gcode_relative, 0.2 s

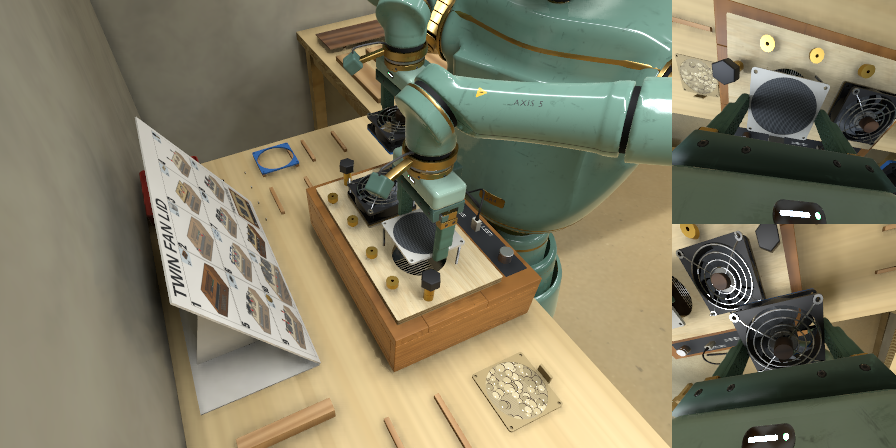R 318 -120 205, 0 0 -100, -33 -95 0, 91. L 458 47 170, 0 0 -100, -33 -94 0, 91. Base. Camera 843 323 660, -44 -55 -71, -74 67 -6

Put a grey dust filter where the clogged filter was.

T1 G91 G1 X0.0 Y0.0 Z0.0 A0.0 B0.0 C0.0 S81.4
T2 G91 G1 X0.8 Y-0.8 Z-6.2 A0.0 B0.0 C0.0 S80.8
